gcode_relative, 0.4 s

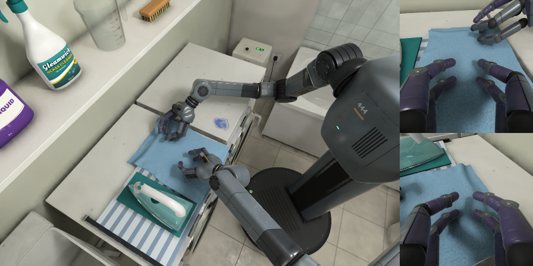R 661 -382 34, 74 31 -60, 39 -92 0, 27, tips 22 -24 176, 22 23 176, -22 22 176, -22 -25 176. L 600 -215 34, 47 -67 -58, -82 -57 0, 45, tips 22 32 176, 22 -32 176, -22 -32 177, -22 32 176. Camera 683 194 909, -17 -52 -84, -96 29 1

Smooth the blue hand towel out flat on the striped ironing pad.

T1 G91 G1 X-1.7 Y-28.6 Z5.7 A0.0 B0.0 C0.0 S29.7
T1 M100 (middle) 0.0 2.3 0.2
T1 M100 (ring) 0.0 0.1 0.4
T2 G91 G1 X0.1 Y0.1 Z0.0 A0.0 B0.0 C0.0 S45.4
T2 M100 (middle) 0.0 0.2 -1.1
T2 M100 (ring) 0.0 0.1 -1.2
